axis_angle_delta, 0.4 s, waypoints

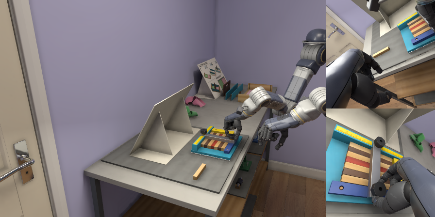R 484 42 77, 0 -1 -100, 76 -65 0, 14, tips 13 27 124, 15 67 125, 6 45 62, -10 43 56, -22 42 51. L 374 259 146, 17 -2 -99, -98 14 -17, 26, tips 15 -19 124, 15 -75 125, 7 -44 74, -10 -40 66, -22 -39 59. Base. Camera 617 1178 596, 15 -94 -32, -99 -15 -4

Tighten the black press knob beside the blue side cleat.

right position: 0.0 -0.1 0.0; rotation: 0.00 0.01 1.00 16.9; gripper: 0.0; thumb: 0.5 2.1 -0.7; index: 0.4 -2.0 -0.7; middle: 0.0 -0.1 0.1; ring: 0.0 0.0 0.0; little: 0.0 0.0 0.0
left position: 0.0 0.0 0.0; rotation: 0.99 0.13 -0.12 0.1; gripper: 2.6; thumb: 0.0 0.0 0.0; index: 0.0 0.0 0.0; middle: 0.0 0.0 0.0; ring: 0.0 0.0 0.0; little: 0.0 0.0 -0.1
base: 0.0 0.0 0.0
